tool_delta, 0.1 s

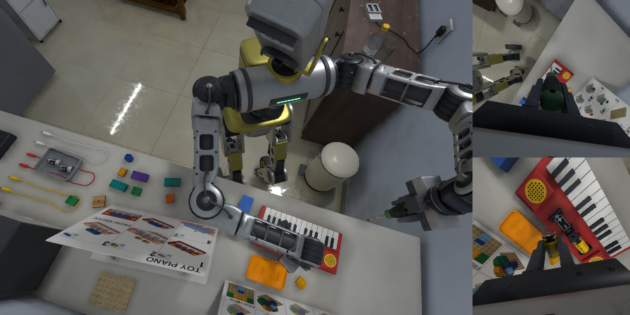R 222 834 20, 0 100 0, 74 0 67, 24. L 457 585 116, 0 100 1, 9 1 -100, 33. Base. Camera 937, 5 92 40, 100 -6 0

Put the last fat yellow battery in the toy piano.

R511524503500500458476 L500500499500500500490 B500500500
